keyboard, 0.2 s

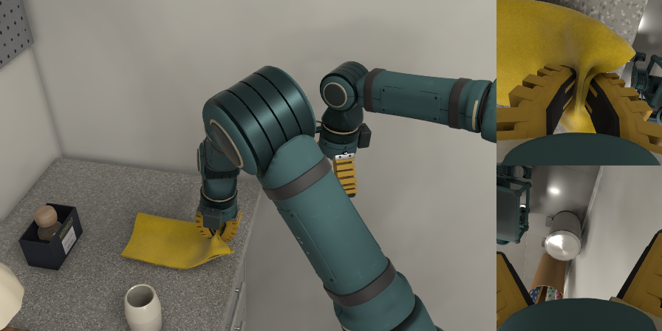R 164 615 752, 0 100 0, -21 0 98, 87. L -62 728 715, -6 100 8, 98 7 -21, 8. Camera 782, 0 62 79, 100 0 0

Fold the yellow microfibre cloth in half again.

L> r1 x1
